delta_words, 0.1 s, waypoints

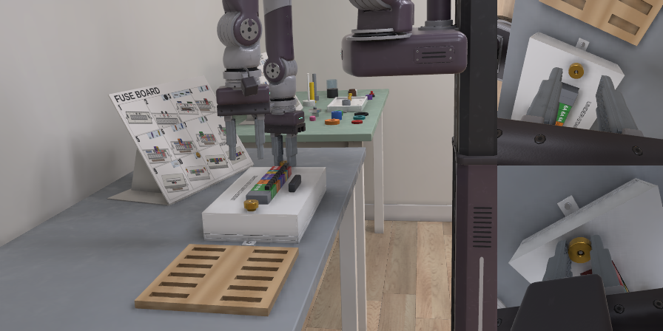R 68 349 1535, 0 100 -1, 84 -1 -54, 26. L -19 246 1176, 0 100 0, -100 0 4, 40. Base. Camera 427, -1 22 97, 100 6 0

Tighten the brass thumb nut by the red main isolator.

R near 1 tipaway 0 open 14 L away 1 tipaway 0 B500499500
